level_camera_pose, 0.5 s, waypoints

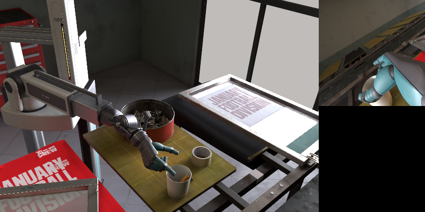R 67 741 803, 91 40 -10, -11 0 -99, 59, tips 15 -5 123, 15 102 119, 6 36 87, -8 31 78, -18 32 70. Camera 896, 1 54 84, 100 -2 0
R517685451591540490489500401059t500500500i500500500m500500500r500500500l500500500

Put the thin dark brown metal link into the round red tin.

R520686453586551503503500400057t500502499i500496501l501500500
